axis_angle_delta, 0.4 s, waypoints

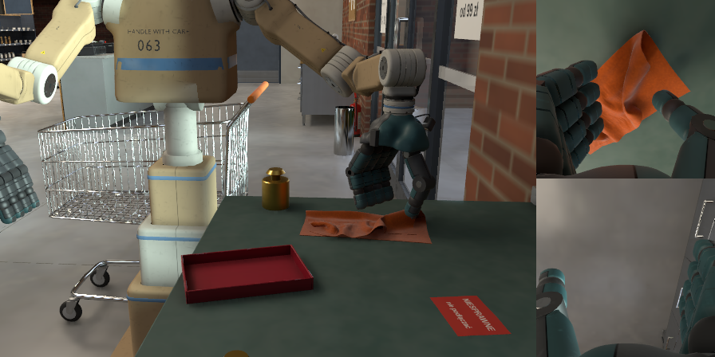R 662 -241 77, 0 0 -100, 0 100 0, 156, tips 0 -96 181, 43 93 184, 14 93 184, -14 93 184, -43 93 184. L 534 581 61, 0 -1 -100, 72 69 -1, 68, tips 0 49 181, 43 -44 184, 14 -44 184, -14 -44 184, -43 -44 184. Camera 1566 424 401, -96 -9 -28, -9 100 -1

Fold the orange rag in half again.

right position: 0.0 0.0 0.0
left position: -0.4 0.3 -0.1; rotation: -0.03 0.04 -1.00 2.5; gripper: 6.0; thumb: 0.0 -0.3 0.0; index: 0.0 0.3 0.0; middle: 0.0 0.3 0.0; ring: 0.0 0.3 0.0; little: 0.0 0.3 0.0
